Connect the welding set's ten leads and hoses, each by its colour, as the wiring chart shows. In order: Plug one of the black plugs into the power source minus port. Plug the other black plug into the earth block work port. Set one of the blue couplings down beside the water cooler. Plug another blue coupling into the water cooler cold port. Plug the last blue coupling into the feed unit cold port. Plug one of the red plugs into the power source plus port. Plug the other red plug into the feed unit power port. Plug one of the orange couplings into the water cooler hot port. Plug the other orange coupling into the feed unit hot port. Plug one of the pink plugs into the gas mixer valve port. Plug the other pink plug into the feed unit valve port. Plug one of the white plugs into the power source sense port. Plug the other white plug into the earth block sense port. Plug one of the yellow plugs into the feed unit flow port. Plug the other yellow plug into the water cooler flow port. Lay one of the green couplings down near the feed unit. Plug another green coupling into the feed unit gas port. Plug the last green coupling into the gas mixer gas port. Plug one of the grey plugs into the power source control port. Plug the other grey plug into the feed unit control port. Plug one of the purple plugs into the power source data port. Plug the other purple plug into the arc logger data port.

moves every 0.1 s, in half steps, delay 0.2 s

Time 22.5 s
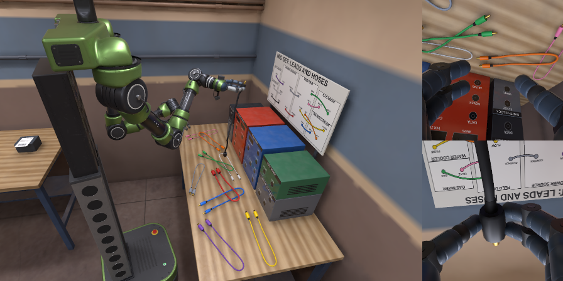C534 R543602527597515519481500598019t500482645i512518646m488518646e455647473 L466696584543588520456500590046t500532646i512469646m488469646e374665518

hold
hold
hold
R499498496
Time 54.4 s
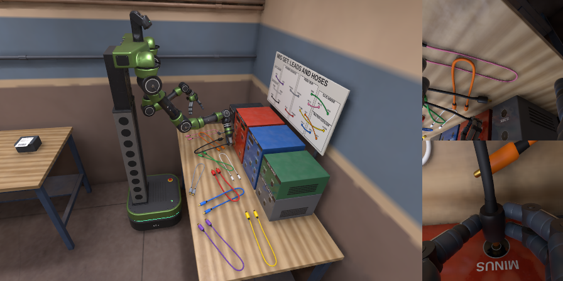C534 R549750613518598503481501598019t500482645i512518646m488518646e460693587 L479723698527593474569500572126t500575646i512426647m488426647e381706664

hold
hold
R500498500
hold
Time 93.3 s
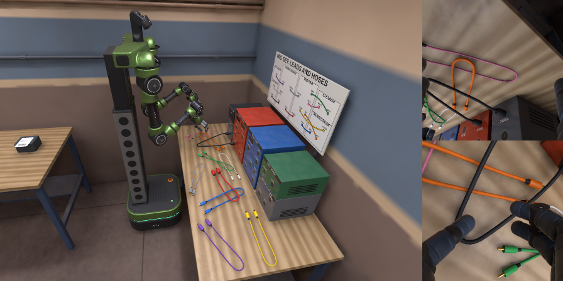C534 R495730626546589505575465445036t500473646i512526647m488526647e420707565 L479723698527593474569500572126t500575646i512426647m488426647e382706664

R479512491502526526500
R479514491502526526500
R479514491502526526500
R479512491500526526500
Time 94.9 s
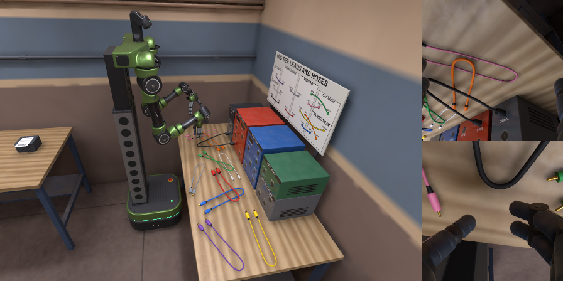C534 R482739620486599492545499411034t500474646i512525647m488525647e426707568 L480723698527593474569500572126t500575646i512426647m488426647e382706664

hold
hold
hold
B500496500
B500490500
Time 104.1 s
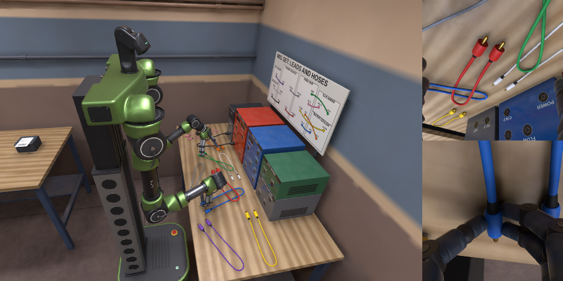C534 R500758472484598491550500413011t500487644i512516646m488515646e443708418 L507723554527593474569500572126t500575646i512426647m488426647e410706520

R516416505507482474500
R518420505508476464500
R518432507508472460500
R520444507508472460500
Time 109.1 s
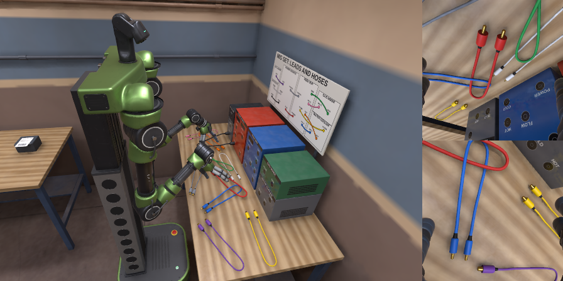C534 R515715476554584509575458448121t500430646i512568647m488569647e438698413 L507713554527593474569500572126t500575646i512426647m488426647e410697520

R481566483496516532500t500511500i500489500m500489500
R481568483496518534500t500503501i500497501m500497501
R481570483496518536500t500514501i500489501m500489501
R481570483494520536500t500506500i500493500m500494500
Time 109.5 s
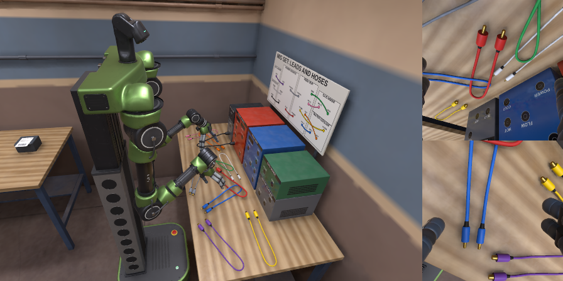C534 R513725474539592503576469442097t500443646i512556647m488557647e438698414 L507713554527593474569500572126t500575646i512426647m488426647e410697520

R481568483494520536500t500509499i500490499m500490499
R481568483494520538500t500509495i500490495m500490496
R481568483492520538500t500510493i500489491m500489493
R481568483492520538500t500512487i500487485m500487487
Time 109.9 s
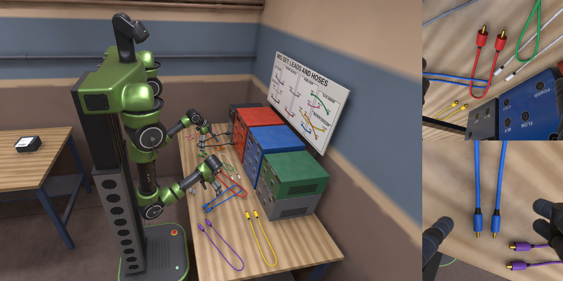C534 R509737471520598497574483435077t500453645i512546646m488547646e440698416 L507713554527593474569500572126t500575646i512426647m488426647e410697520

R481564485492520538500t500512487i500488488m500488487
R483556487494518534500t500511490i500489492m500489490
R487544489493514528500t500511495i500490497m500490495
R492530492495510520500t500502498i500499498m500499498
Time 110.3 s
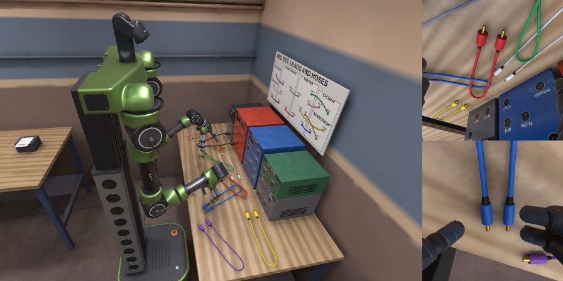C534 R506747469498600491569495427046t500468631i512530632m488531632e444698419 L507713554527593474569500572126t500575646i512426647m488426647e410697520

R494516494t500510495i500493497m500493497
Rt500502499i500499500m500499500
Rt500508497i500494499m500494499
Rt500500502i500499501m500498501
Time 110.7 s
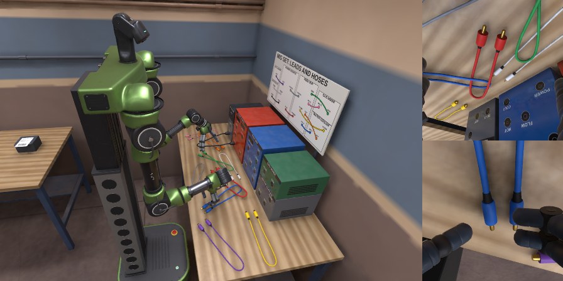C534 R505751468489599489566499425031t500476627i512524629m488525629e446698420 L507713554527593474569500572126t500575646i512426647m488426647e410697520

Rt500503500i500498500m500497500
Rt500498502i500501501m500500501
hold
R498504500
R496508498
R494510498
R492512498
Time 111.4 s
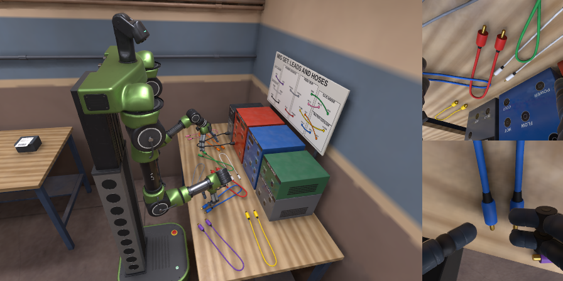C534 R505752468489599490566499425029t500476629i512523630m488523631e446698420 L507713554527593474569500572126t500575646i512426647m488426647e410697520

R492512498t500501500i500499500m500499500
R492514496t500500501i500499500
R492514496498498498500t500502499i500498499m500498499
R490512497t500501500i500499500m500499500
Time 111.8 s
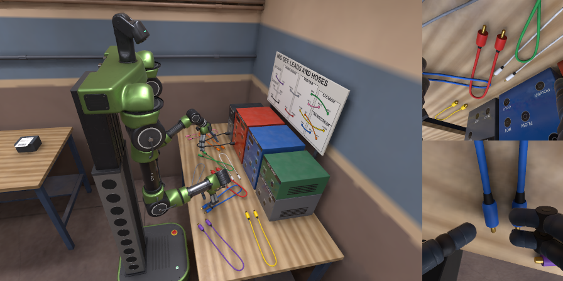C534 R504754467489599490566499425029t500477629i512523630m488522631e445698419 L507713554527593474569500572126t500575646i512426647m488426647e410697520

R490512497
R492512496
R494512498
R494512498
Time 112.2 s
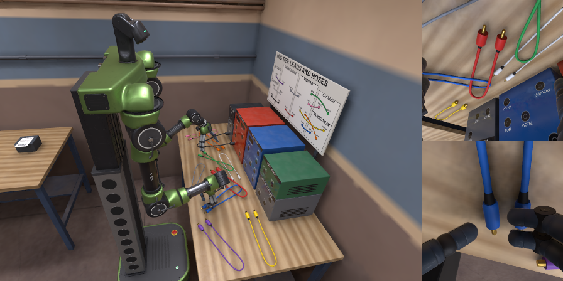C534 R503756467489599488566498425027t500478629i512521630m488521630e444698419 L507713554527593474569500572126t500575646i512426647m488426647e410697520

R496512498
R496514498
R496514500
R496512500
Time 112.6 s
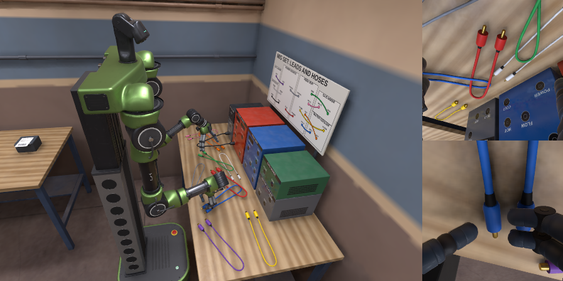C534 R502758467490599488566498425027t500478629i512521630m488521630e444698419 L507713554527593474569500572126t500575646i512426647m488426647e410697520

R498512500
R498512500
R500512498
R498512498
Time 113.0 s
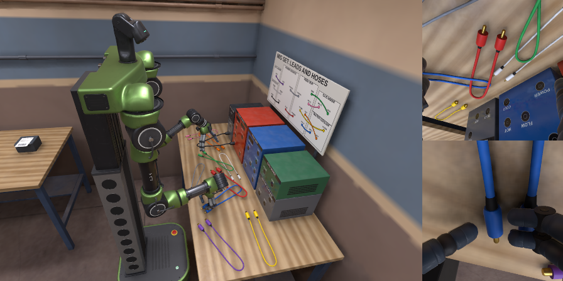C534 R502760467490599488566498425027t500478629i512521630m488521630e444698419 L507713554527593474569500572126t500575646i512426647m488426647e410697520

R498512498i500500501
R498498498
Ri500501502
hold
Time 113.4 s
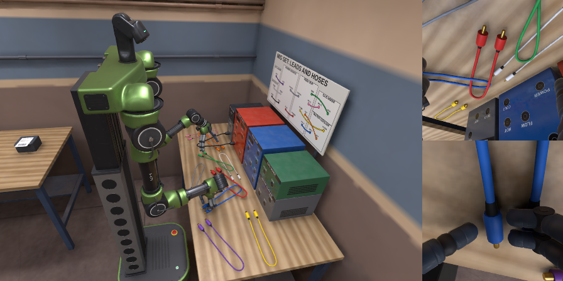C534 R502761467490599488566498425026t500478629i512520629m488521630e444698419 L507713555527593474569500572126t500575646i512426647m488426647e410697520

R498496498
hold
hold
hold
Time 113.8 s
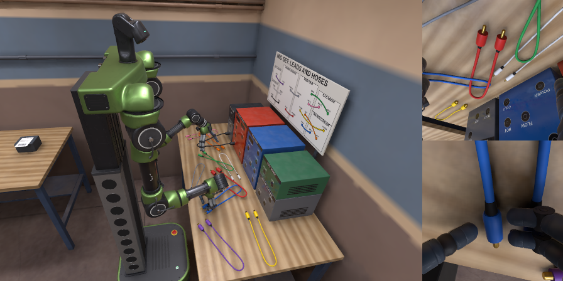C534 R502761467490599488566498425027t500478629i512521631m488521630e444698419 L507713554527593474569500572126t500575646i512426647m488426647e410697520

hold
hold
R498500500i500500499
R494500502
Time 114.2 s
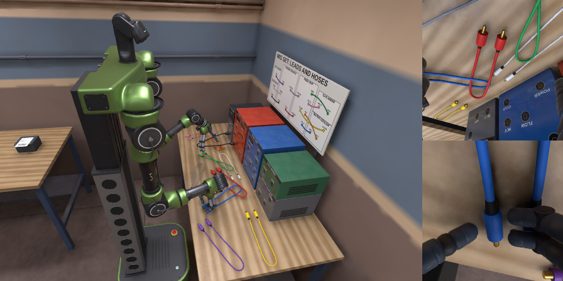C534 R502761467490599488566498425027t500478629i512521631m488521630e444698419 L507713554527593474569500572126t500575646i512426647m488426647e410697520

R492502504
R488502507
R488504507
R488504507
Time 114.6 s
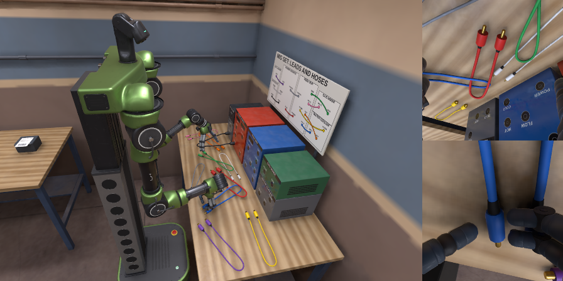C534 R501761467490599488566498425026t500478629i512521630m488521630e444698419 L507713554527593474569500572126t500575646i512426647m488426647e410697520

R488504507
R488504507i500500501
R488504507
Ri500499501
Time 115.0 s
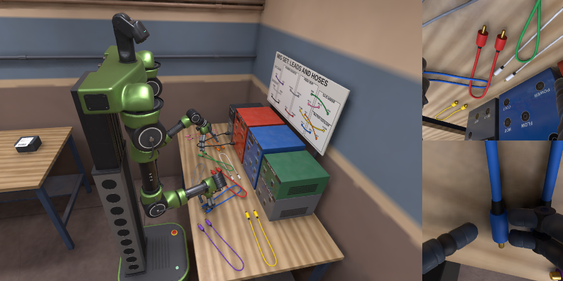C534 R500762469490599488566498425027t500478629i512521630m488521630e443698418 L507713554527593474569500572126t500575646i512426647m488426647e410697520

R492504502
hold
R496504500
hold
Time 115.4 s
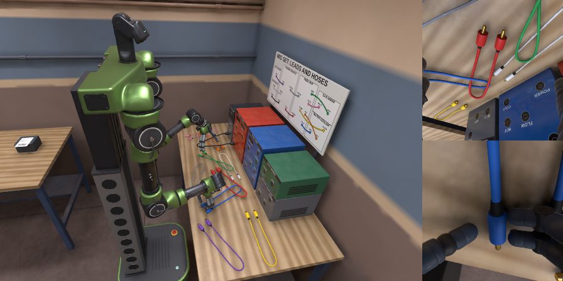C534 R499762469490599488566498425026t500478629i512521631m488521630e443698418 L507713554527593474569500572126t500575646i512426647m488426647e410697520

R498504500
hold
R498502500
R498502502
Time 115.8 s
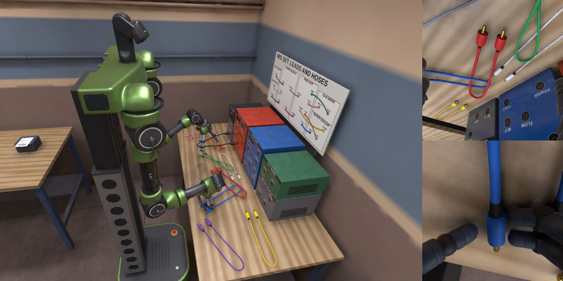C534 R499763469490599488566498425026t500478629i512521631m488521630e443698418 L507713554527593474569500572126t500575646i512426647m488426647e410697520

R498504502
R498504500i500501499
R498506500
Ri500501500
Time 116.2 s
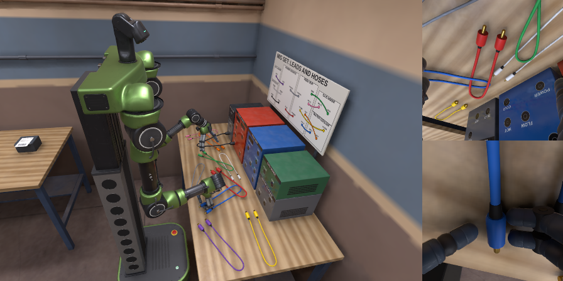C534 R499763470490599489566498425026t500478629i512521630m488521630e443698418 L507713554527593474569500572126t500575646i512426647m488426647e410697520

R498506500
R500500498
Rt500499502
hold
Rt500499502i500500501
hold
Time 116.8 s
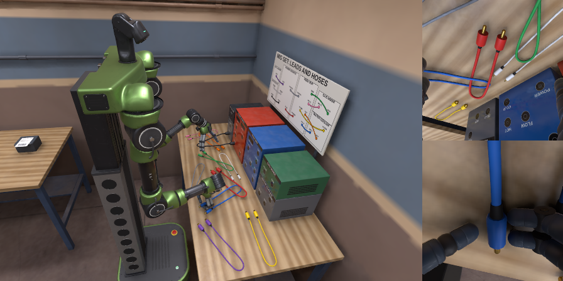C534 R499763470490599489566499425026t500478629i512522630m488521630e443698418 L507713554527593474569500572126t500575646i512426647m488426647e410697520

hold
R498502496
R498502494t500498501
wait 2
R496502496
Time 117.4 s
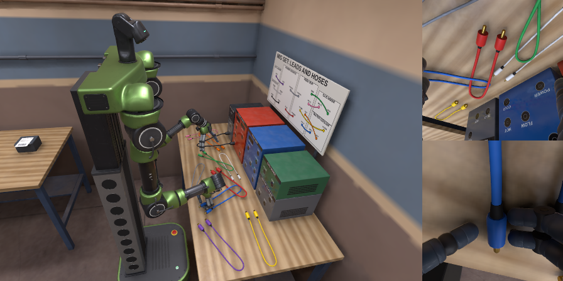C534 R499763470490599489566499425026t500478630i512521631m488521630e443698418 L507713554527593474569500572126t500575646i512426647m488426647e410697520

hold
hold
hold
R498502496t500505500i500494499m500495500
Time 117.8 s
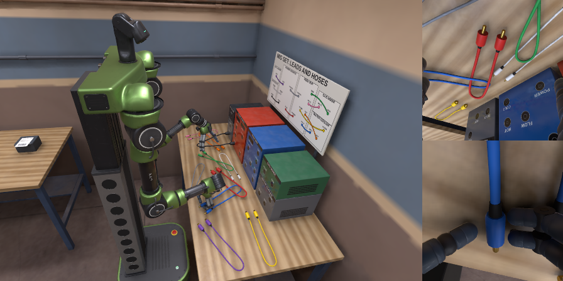C534 R499763469490599489566499425027t500477630i512521631m488521630e443698418 L507713554527593474569500572126t500575646i512426647m488426647e410697520

R500502494
Rt500505500m500495500
Rt500505500i500495500m500495500
Rt500505500i500495500m500495500
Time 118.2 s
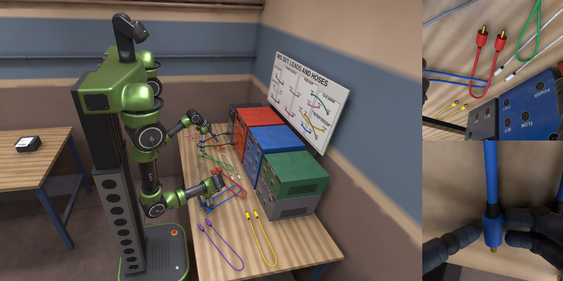C534 R499763469490599489566499425018t500482629i512517630m488517630e443698418 L507713554527593474569500572126t500575646i512426647m488426647e410697520

Rt500499500i500501500m500495500
Rt500501500i500499500m500499500
Rt500507496i500494497m500496497
Rt500514492i500489495m500492495
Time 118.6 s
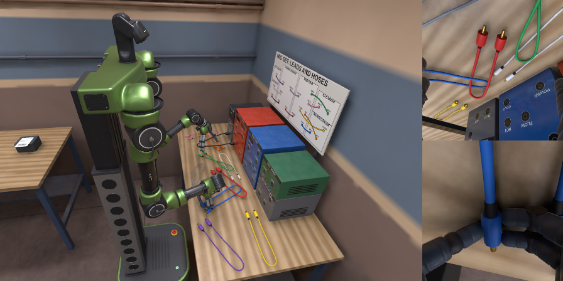C534 R499763469490599489566498425015t500483629i512516631m488514631e443698418 L507713554527593474569500572126t500575646i512426647m488426647e410697520

Rt500518488i500486492m500488492
Rt500516489m500488493
Rt500515490i500486493m500487493
R498498500t500514491
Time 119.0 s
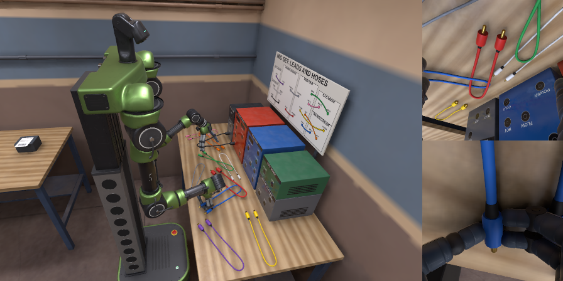C534 R499763469490599489566498425011t500486627i512515630m488514630e443698418 L507713554527593474569500572126t500575646i512426647m488426647e410697520

R498494500
R498488500t500514492
R498482500
R498478500
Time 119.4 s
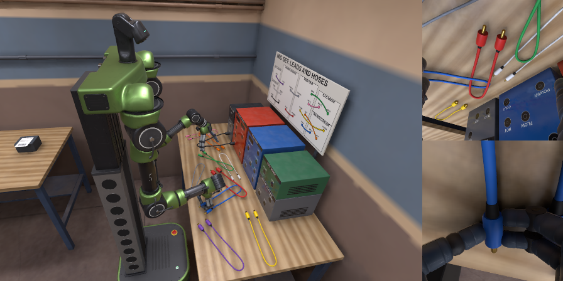C534 R499763469490599488566498425011t500486627i512515630m488514630e443698418 L507713554527593474569500572126t500575646i512426647m488426647e410697520

R498476498
R498478498
hold
hold
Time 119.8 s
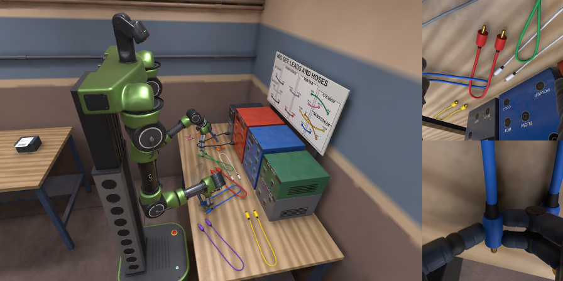C534 R499759469490599489566498425011t500486627i512515631m488514630e442698418 L507713554527593474569500572126t500575646i512426647m488426647e410697520

hold
hold
R500498500
hold
hold
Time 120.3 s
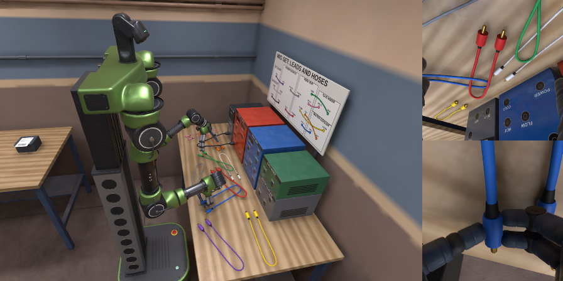C534 R499759469490599488566498425011t500486627i512515631m488514630e442698418 L507713554527593474569500572126t500575646i512426647m488426647e410697520

Ri500486491m500487492
hold
hold
R500494500496498494500
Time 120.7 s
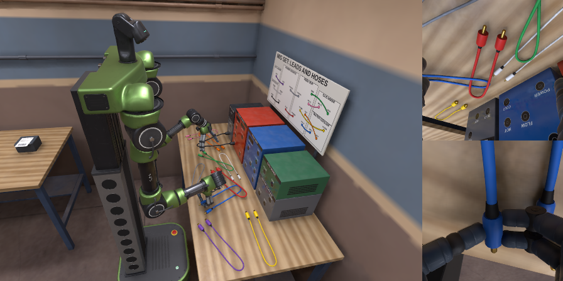C534 R499758469490599488566498425011t500486627i512515630m488514630e442698418 L507713554527593474569500572126t500575646i512426647m488426647e410697520

R504488500489496489500
R512476499483492481500
R520464499481490475500
R528454499476486469500t500513493
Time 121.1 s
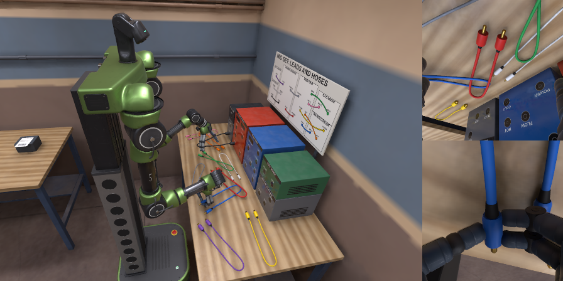C534 R500757469495599484568492427011t500486628i512515630m488514630e442698417 L507713554527593474569500572126t500575646i512426647m488426647e410697520

R534448498476482467500
R538450498474480467500
R540454496474478467500
R540462496476476467500
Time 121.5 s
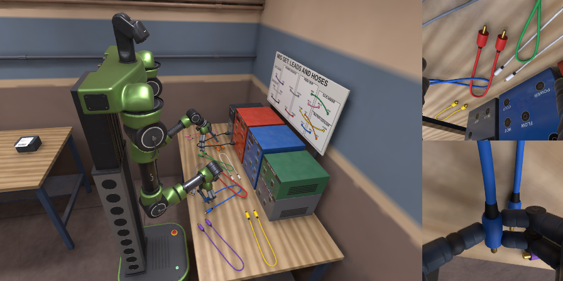C534 R505750468513595472571471436011t500486628i512514630m488514630e444698418 L507713554527593474569500572126t500575646i512426647m488426647e410697520

R542466496476474469500
R542472494478474469500
R542476494478474471500
R540478492480472471500
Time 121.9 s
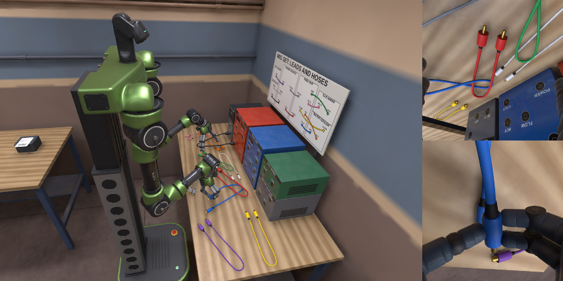C534 R513744467534587463572451450011t500486628i512514630m488514630e445698419 L507713554527593474569500572126t500575646i512426647m488426647e410697520

R540478494482472469500
R540478492482472469500
R540478494484474469500
R540478492486474471500
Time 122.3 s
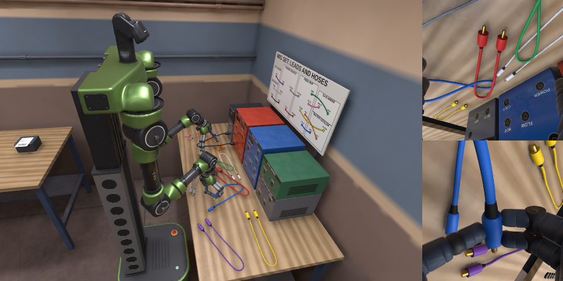C534 R520740466553575461568435467011t500486628i512514630m488514630e445698419 L507713554527593474569500572126t500575646i512426647m488426647e410697520

R540476494488474471500
R540476494489472473500
R538476494489472475500
R536476494491472476500
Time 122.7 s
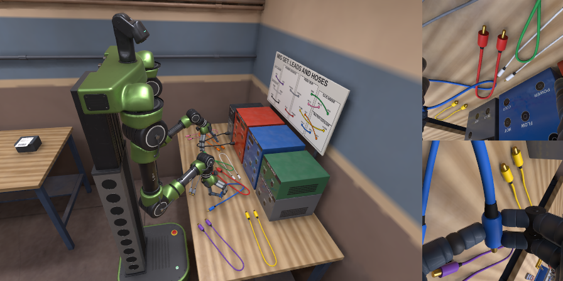C534 R527737465569563465561423482011t500486628i512514630m488514630e443698417 L507713554527593474569500572126t500575646i512426647m488426647e410697520

R534474494493474478500
R530474494493474480500
R528474495495474482500
R526474495495474484500
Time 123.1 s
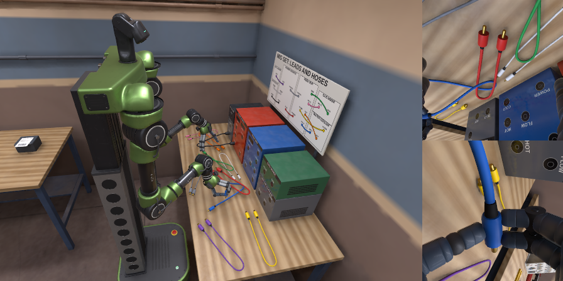C534 R533733465581553474553415494011t500486628i512514630m488514630e441698414 L507713554527593474569500572126t500575646i512426647m488426647e410697520

R526474495497474484500
R528474495497474484500
R528476495497474486500
R528476495497476486500
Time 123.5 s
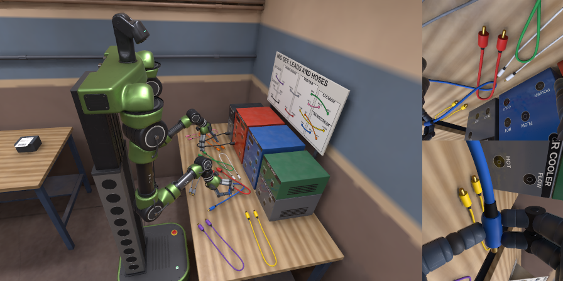C534 R538729464588545485546411503011t500486628i512514630m488514630e438697412 L507713554527593474569500572126t500575646i512426647m488426647e410697520

R528474495499476486500
R528474495499476486500
R526474495499474488500
R526472495499474488500
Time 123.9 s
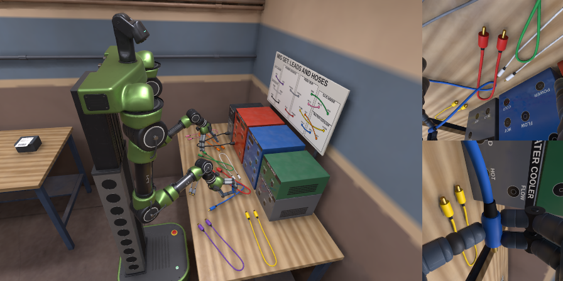C534 R543725464592538497538408510011t500486628i512514630m488514629e435697410 L507713554527593474569500572126t500575646i512426647m488426647e410697520

R524472497501476490500
R524472497502476492500
R522470499500478494500
R518466499498478496500
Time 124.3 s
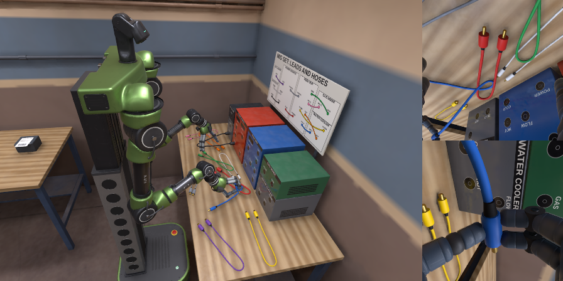C534 R548720464594533509532406515011t500486628i512514630m488514629e432697410 L507713554527593474569500572126t500575646i512426647m488426647e410697520

R514464501496478498500
R510462503494480500500
R508462506494482502500
R506462506492482502500
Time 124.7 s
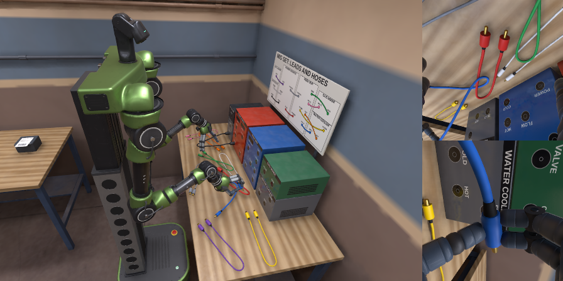C534 R550715464592532520528406521011t500486628i512514630m488514630e432697411 L507713554527593474569500572126t500575646i512426647m488426647e410697520

R504464506492484502500
R502474504494488502500
hold
R500492500
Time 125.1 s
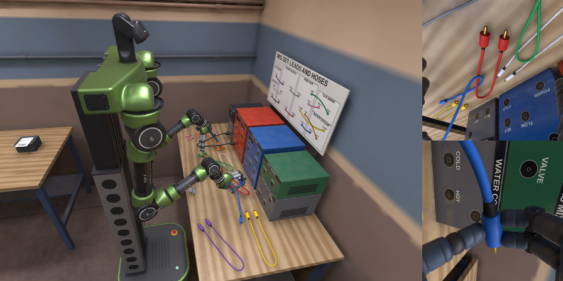C534 R552710465590535527528408527011t500486628i512514630m488513630e435697413 L507713554527593474569500572126t500575646i512426647m488426647e410697520

hold
hold
hold
R498498500500500500500
